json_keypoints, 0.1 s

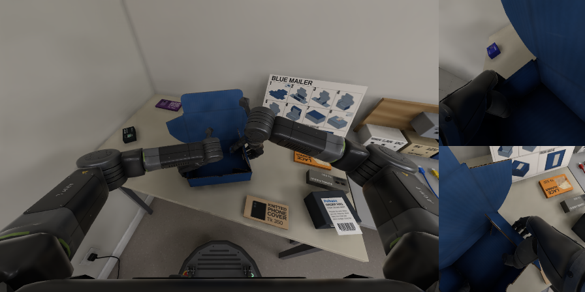R 460 -81 932, 10 54 -84, 41 -79 -46, 69, tips 16 17 124, 21 101 124, 4 101 124, -13 93 121, -27 84 110. L 447 127 822, 14 0 -99, -7 -100 -1, 3, tips 18 -36 123, 23 -56 127, 4 -53 127, -12 -50 123, -28 -49 110. Base. Head 0 49. Camera 79 -2 1410, 65 0 -76, 0 -100 0
{"right": {"points": [447.9, -145.4, 1032.7, 441.7, -45.6, 952.9, 478.5, -115.5, 912.1], "thumb": [15.6, 16.7, 124.2], "index": [21.0, 100.7, 123.5], "middle": [4.0, 100.6, 123.9], "ring": [-12.7, 93.5, 121.0], "little": [-26.9, 83.6, 110.4]}, "left": {"points": [429.7, 127.2, 940.6, 445.7, 115.8, 821.6, 447.3, 138.5, 821.9], "thumb": [18.0, -36.5, 122.5], "index": [23.2, -55.6, 126.6], "middle": [4.4, -52.9, 126.5], "ring": [-12.5, -50.1, 123.1], "little": [-28.1, -49.3, 109.7]}, "base": [0.0, 0.0, 0.000], "head": [-0.002, 0.849]}

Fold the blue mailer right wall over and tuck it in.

{"right": {"points": [451.1, -168.0, 1059.2, 443.0, -68.4, 983.3, 474.9, -122.8, 944.5], "thumb": [15.7, 17.4, 124.2], "index": [21.1, 85.9, 125.5], "middle": [4.4, 86.4, 125.3], "ring": [-12.6, 90.1, 121.7], "little": [-27.8, 85.4, 109.2]}, "left": {"points": [430.3, 121.6, 939.2, 447.4, 108.1, 820.8, 448.9, 128.1, 820.4], "thumb": [19.2, -61.3, 110.7], "index": [19.2, -33.8, 117.0], "middle": [5.0, -40.1, 119.9], "ring": [-11.8, -43.3, 120.1], "little": [-28.0, -49.2, 109.6]}, "base": [0.0, 0.1, 0.000], "head": [0.000, 0.848]}
